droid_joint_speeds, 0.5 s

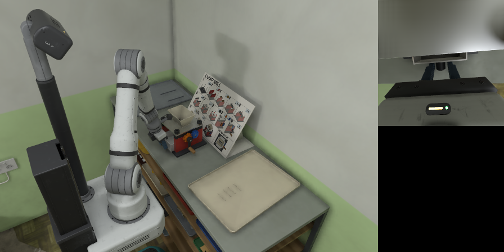R joints -52 29 130 -51 16 97, 369 313 32, 28 2 -96, 6 -100 0, 32. Torso joints 493. Base. Camera -123 -750 1018, 42 68 -60, 85 -52 0

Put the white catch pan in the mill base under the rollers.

[-0.06, 0.07, 0.07, -1.44, 0.25, 1.48, 0.71, 0.000, 0.000, 0.000, 0.000]
